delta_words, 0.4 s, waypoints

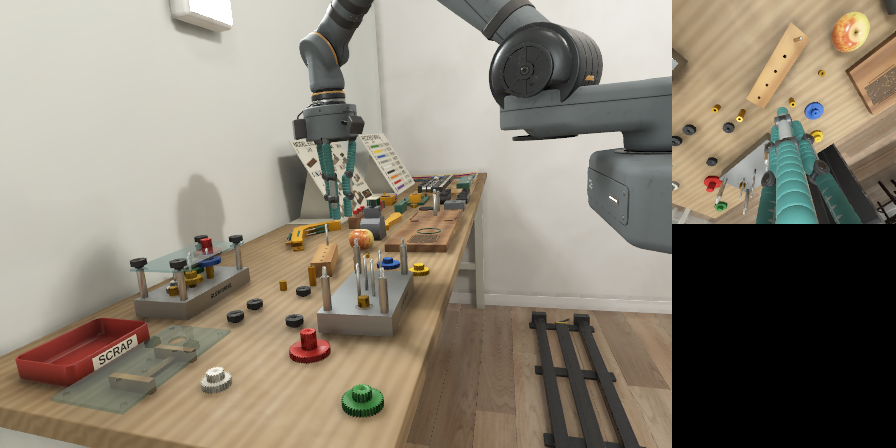R -6 140 854, 1 100 -1, 31 1 95, 19. Base. Camera 1062, -2 19 98, 100 8 0

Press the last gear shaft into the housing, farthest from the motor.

R left 32 down 21 away 105 tipaway 0
